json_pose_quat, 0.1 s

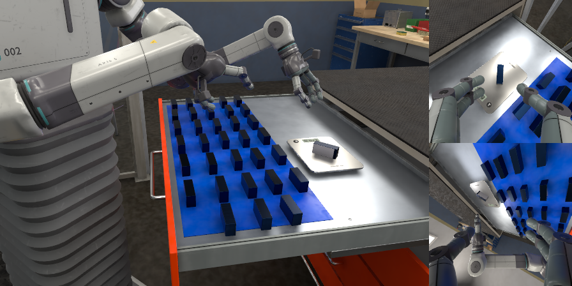R 478 239 270, 11 75 -66, -82 -31 -48, 88, tips 0 -53 145, 12 52 147, -12 52 147. L 581 553 187, 57 0 -82, 0 -100 1, 55, tips 0 37 145, 12 -35 146, -12 -35 146. Camera 879 -396 514, -51 73 -45, 82 57 1
{"right": {"position": [0.478, 0.239, 0.270], "rotation": [0.387, -0.795, 0.443, 0.149], "gripper": 0.088, "thumb": [0.000, -0.053, 0.145], "index": [0.012, 0.052, 0.147], "middle": [-0.012, 0.052, 0.147]}, "left": {"position": [0.581, 0.553, 0.187], "rotation": [0.003, 0.954, 0.000, 0.301], "gripper": 0.055, "thumb": [0.000, 0.037, 0.145], "index": [0.012, -0.035, 0.146], "middle": [-0.012, -0.035, 0.146]}}

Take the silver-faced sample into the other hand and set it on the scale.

{"done": true}
